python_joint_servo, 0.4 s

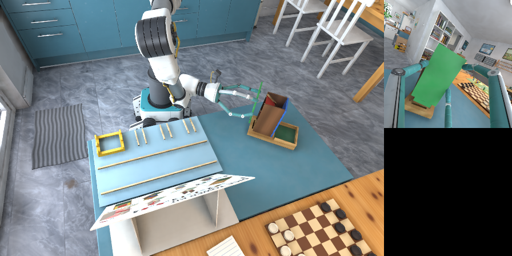R joints 34 101 -106 121 -67 -89 -111, 388 -560 929, 91 -41 6, -41 -91 -7, 92, tips 0 -64 203, 39 26 200, -41 24 200. Torso joints 297. Base. Camera 48 -1192 1572, 10 61 -78, 99 -7 7
arm.servo_j([0.590, 1.769, -1.847, 2.119, -1.167, -1.557, -1.938])
arm.gripper.move(0.092)
arm.move_thumb(0.000, -0.064, 0.203)
arm.move_index(0.039, 0.026, 0.200)
arm.move_middle(-0.041, 0.024, 0.200)
torso.move(0.297)
base.move(0.000, 0.000, 0.000)

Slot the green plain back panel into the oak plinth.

arm.servo_j([0.592, 1.668, -1.837, 2.038, -1.146, -1.585, -1.964])
arm.gripper.move(0.078)
arm.move_thumb(0.000, -0.032, 0.202)
arm.move_index(0.029, 0.002, 0.197)
arm.move_middle(-0.032, 0.004, 0.197)
